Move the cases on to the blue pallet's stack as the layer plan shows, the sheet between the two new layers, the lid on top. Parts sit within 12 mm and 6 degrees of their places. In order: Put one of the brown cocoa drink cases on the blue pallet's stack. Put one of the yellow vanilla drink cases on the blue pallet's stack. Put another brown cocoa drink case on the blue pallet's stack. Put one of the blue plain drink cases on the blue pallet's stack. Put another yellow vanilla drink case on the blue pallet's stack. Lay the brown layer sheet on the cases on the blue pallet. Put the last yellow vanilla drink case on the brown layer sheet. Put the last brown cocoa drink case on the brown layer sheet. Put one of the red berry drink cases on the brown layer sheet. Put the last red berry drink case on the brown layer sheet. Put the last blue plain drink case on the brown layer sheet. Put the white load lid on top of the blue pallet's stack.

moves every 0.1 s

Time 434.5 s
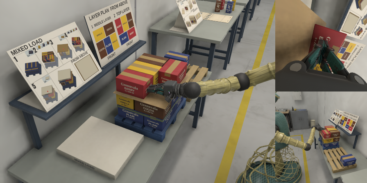C535 R517693530415526546478403513000e659711573

R505497499
R511492496
R511481494500500499500
R508470497499500498500e493491499
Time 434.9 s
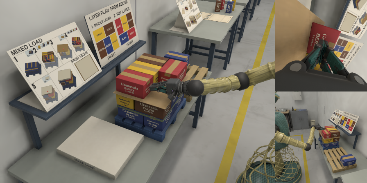C535 R521688529415527546477404513000e659710574

R504460505498500496500e490486501
R504455514497500495500e489482506
R505457526497500495500e491481514
R506464535497501495500e496483520
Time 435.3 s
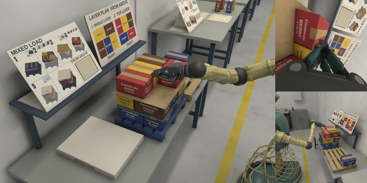C535 R523670537418534545470406517000e655703577

R507477545498501495500e504489525
R508487550498500495500e511494528
R509494553498500495500e515498530
R510496553497500496500e516499529
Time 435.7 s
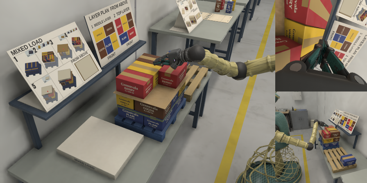C535 R527665558420542544463409520000e659700589

R508499553497500496500e516498528
R506500554498500496500e516497527
R505500553498501496500e514495525
R506499553498501496500e515485534
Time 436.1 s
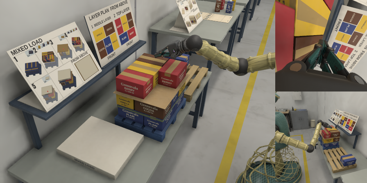C535 R529665581423548542458412524000e665699600

R507498554498500496500e518478541
R509498556498500496500e521473545
R510501556498500496500e523474542
R510502555497500495500e523478536
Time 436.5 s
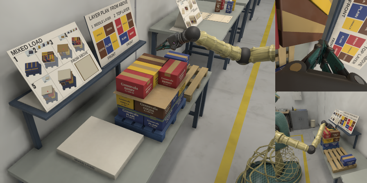C535 R533664602426553542454415526000e674689618

R510501556497500495500e525474537
R511499556498500496500
R513501555498500496500
R513505551497499495500e522483524
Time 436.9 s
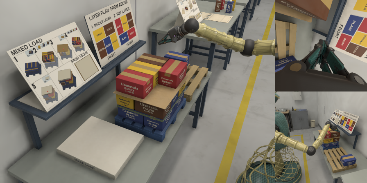C535 R538666628430560539448420529000e684680631

R511509551497500495500e522479524
R509514552498500496500
R509520551498500496500
R509522549497500496500e514499509
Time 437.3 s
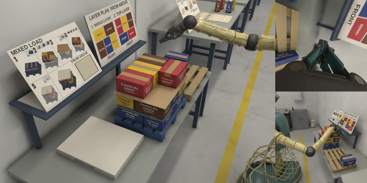C535 R542672650434566537443425532000e693674639

R508524547497500496500e511503505
R507527546498500496500e508502504
R507530545498500496500e506502503
R509532545498500496500e506502503
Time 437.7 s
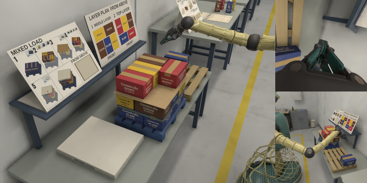C535 R546685670439571534438430535000e697674641

R510533543498500496500e506502502
R511533544498500496500e504502501
R508532545498500496500e500493503
R505531547498500496500e495485503
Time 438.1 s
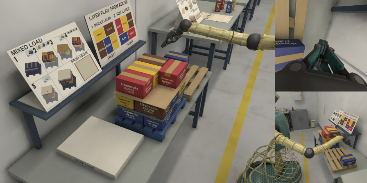C535 R549699690443576531434435537000e698674642

R506528547499501496500
R507528546498501496500
R507527544498500496500
R508526541499500496500
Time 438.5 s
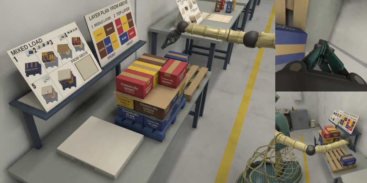C535 R553711710448580529430441539000e692669641

R507521531499500497500
R504513519
R502505508
R501502501501501499500
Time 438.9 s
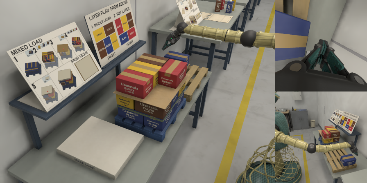C535 R555717717449582528429442540000e686666638

hold
hold
hold
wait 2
R499499499
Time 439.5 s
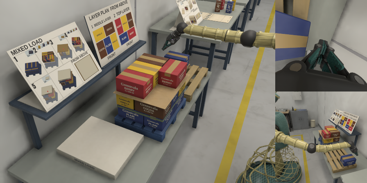C535 R555717717450582528429442540000e686666638

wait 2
R500499500
hold
R500503499
R501511498499499500500
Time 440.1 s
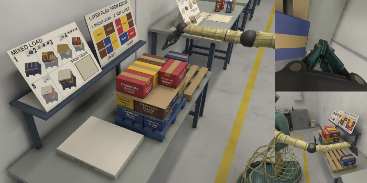C535 R554717717450582528429442540000e685666638

R501517498
R501520499
R501519499e499511495
R502516498
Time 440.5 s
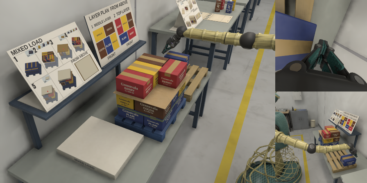C535 R555725717450582527428443540000e685670636

R506512495
R514505491
R525503486
R533504482
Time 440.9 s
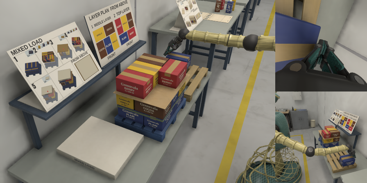C535 R560727713450582528428443540000e695675640

R538504480e555521518
R539505478e554520514
R539505479e551515512
R539504479e549511511
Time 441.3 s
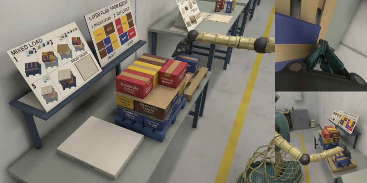C535 R576728704450582528429442540000e718682647

R539504479e548509509
R539504477e546508507
R538503478e546506505
R538503479e543504504
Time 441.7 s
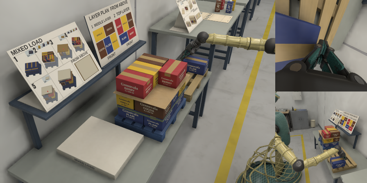C535 R592728695449582528429442540000e738686650

R533503483e537502503
R525504487e527501502
R515504492
R508504496
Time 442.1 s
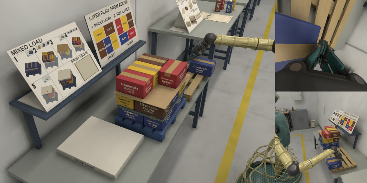C535 R603728689449582528429442540000e750686651

hold
R502504499
hold
R501499500
R500491500
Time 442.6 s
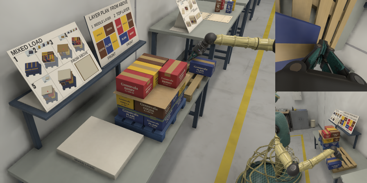C535 R603727689450582527428443540000e750685651

R502481498501501501500
R505473492502503504500e510496502
R511471483504506507500e520501500
R517472474506509510500e530495502
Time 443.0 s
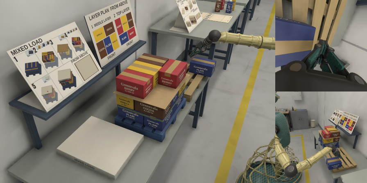C535 R607716684446577534436436542000e755684652

R523472469508511511540e534490503
R525470467509512511540
R526472465509512511540
R527477464510512511540e523510493
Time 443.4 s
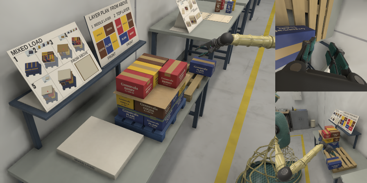C535 R618704670442562554455421542047e768682652

R529484464510512511540e520516490
R531491465511512510540e517518489
R529502469512513509533e514521489
R525514473512513509500e506527485
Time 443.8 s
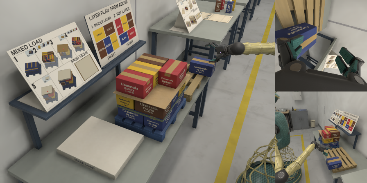C535 R630702656445543572474410534112e776689648

R519525478512513509500e500533482
R514534483513513508500e495537480
R508541487514513507500e489539478
R504549490514513507500e485541475
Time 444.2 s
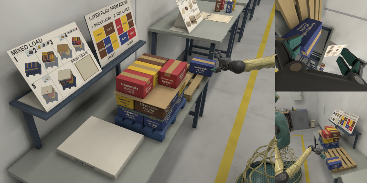C535 R636717649456522587490402520112e775703640

R503552491514513506500e482540474
R503551491514512505500e481537474
R503543492512510504500e482530477
R502531494508508502500e487521483
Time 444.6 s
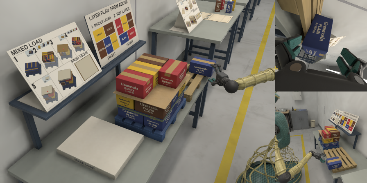C535 R637736646470503595500400503112e768718630

R501518497504505501500
hold
hold
hold
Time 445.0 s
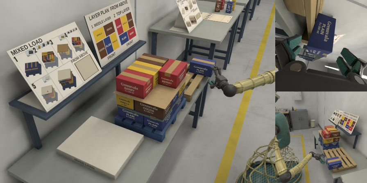C535 R637739646473500596500400500112e766721627

R498500506
R496501513
R494501521
R492502526501500499500
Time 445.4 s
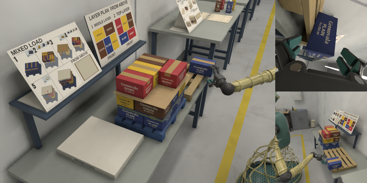C535 R635740653473500596500400500112e765719629

R493501523e498496504
R496500517
R499500508
hold
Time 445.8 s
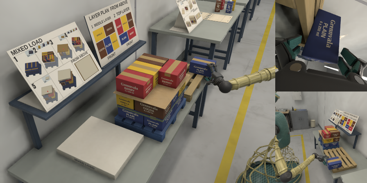C535 R634740659473500596499400499112e764718630

hold
R499500500500500500460
R500499500500500500460
R500499500500500500460
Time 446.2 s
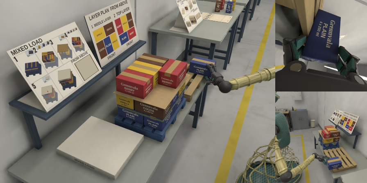C535 R633739659473499596500400499092e764718630

R500501500499500500472
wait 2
R500502500
R500498500
R500494500
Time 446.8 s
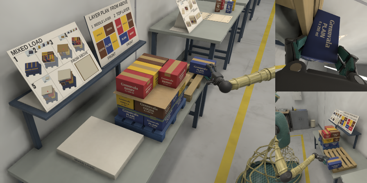C535 R633739659473499596500400499092e764718630

R500486499
R500480499500500500500
R500479498e501497502
R500482499
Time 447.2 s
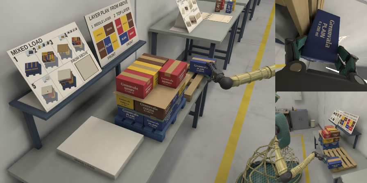C535 R634735658473505596498400505092e765716632

R500486499
R500490500
hold
hold
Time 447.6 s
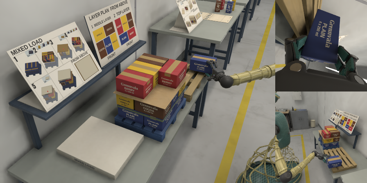C535 R634732658473504596498400504092e765715632

R499489497
R497480494504500501500
R494467489
R491457484e488498503
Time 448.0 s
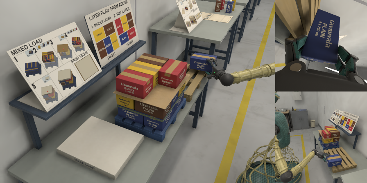C535 R632726656473506596497400505092e763714634

R491450480e485499502
R491448479504500502500e483496504
R488445479e477494505
R485445478e473494505
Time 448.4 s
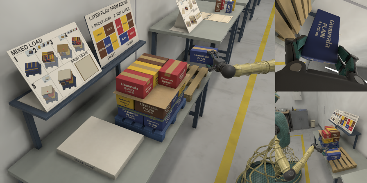C535 R628705648473507596496400506092e755713635

R484447479505499502500e471494504
R486447480504499502500
R488446479
R488447478e468490503
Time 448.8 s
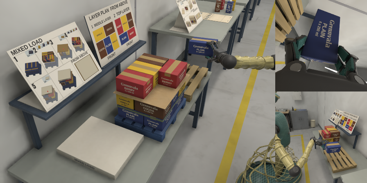C535 R622684639473508596496400507092e742709637

R486447477504499502500e465490501
R484448476504498502500e464488502
R483450472505495503500
R481455467505492503500
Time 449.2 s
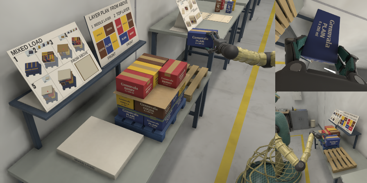C535 R616664629470508595496400507092e725705637

R479464461504489502500e471491498
R477473456505486503500e476495495
R477483454505483503500e485498496
R477489455505482503500e489500496
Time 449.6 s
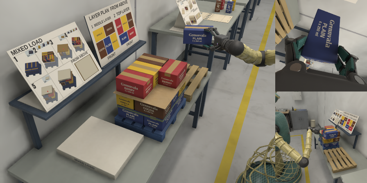C535 R606653611451508587495400506092e713702634

R477495454504482503500
R478498455504482504500
R478498454503481504500e495502496
R478497455503482504500e494504496
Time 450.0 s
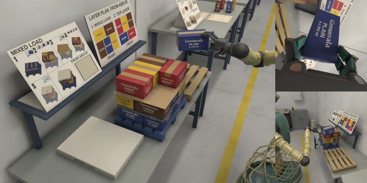C535 R596653592428507569494400504092e709703632

R478496455503482504500e492502495
R478496455503482505500
R479497455502482505500
R478498454502482505500e491500496
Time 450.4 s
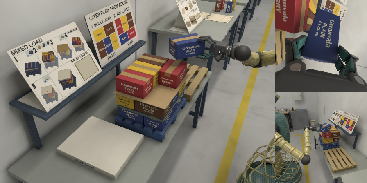C535 R587653575413506550494400502092e704702631

R478496456502482505500e490501495
R479494456501482505500e489498496
R480494455501482505500e488497495
R479496454501483505500
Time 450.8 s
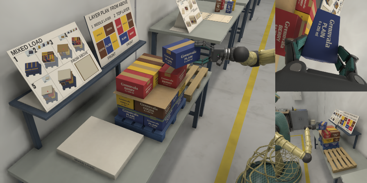C535 R576652554402505520495400500092e699699629

R480498455500483505500
R480498456499482505500e489499494
R481502458499482506500
R481509462499484506500
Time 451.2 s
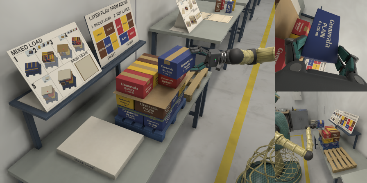C535 R567653535400504492496400499092e692694628

R483520470499486505500
R487529480499489504500e506520491
R492538492499493503500e516532489
R496544499498496503500e523539488
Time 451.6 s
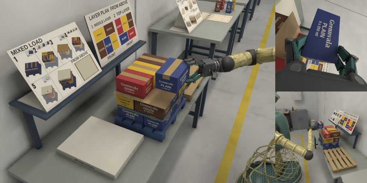C535 R560666525404503473497400498092e693697627

R497545506498498504500e526540487
R497543509e526539486
R498531509e521531487
R499519505e515526487
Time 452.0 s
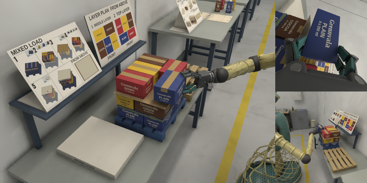C535 R559685529404503472497400498092e701707625

R500505501e510519489
Re507516490
hold
hold
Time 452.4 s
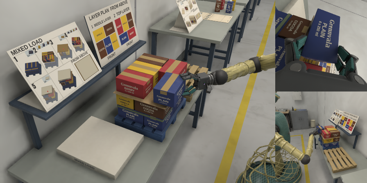C535 R558688529404504472497400498092e702708624

R502500502497501506500
R503504504497502508500
R504509505497501508500
R503507504498500507500
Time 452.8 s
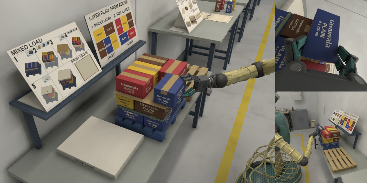C535 R559691531404498473502400500092e706716620

R502505502498501505500
R502502499
R501500498
R501502499498500503520
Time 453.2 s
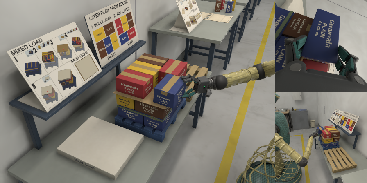C535 R560693531403497474503400499092e709719618

hold
hold
hold
hold
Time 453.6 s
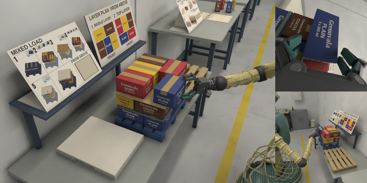C535 R560693531404494474506400501112e710721616

R500501499
hold
hold
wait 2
R501497501
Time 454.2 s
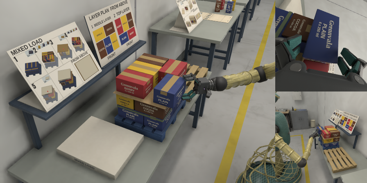C535 R560693531404494474506400501112e710722616

R505496502
R516497504
R526499506
R525499504500502500500
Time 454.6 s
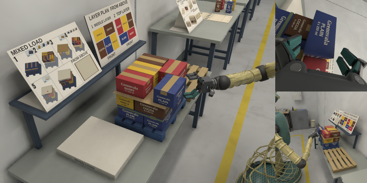C535 R566692533404494474506400501112e715722619

R516499500500505498500
R505500492501510496500
R497500486501514494500
R493500483501517493500e473519463
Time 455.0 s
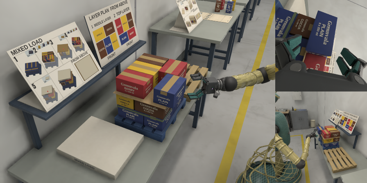C535 R570692530401500487500400500112e714725614

R491500482500518493500e469521455
R492500482500518493500e468520451
R492501483500518492500
R492501483499518492500
